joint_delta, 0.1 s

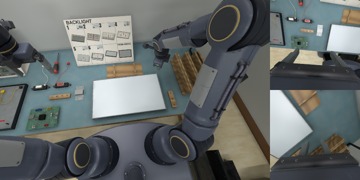R joints -20 31 -19 106 -34 39 -30, 491 -228 154, 20 -17 -96, 82 -50 26, 40. L joints 2 3 -5 94 -20 81 -4, 388 339 334, 0 0 -100, 0 -100 0, 110. Torso joints 541. Base. Head -8 62. Camera 36 -9 736, 47 -7 -88, -15 -99 0

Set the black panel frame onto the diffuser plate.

R438483423531431469629500 B500500500
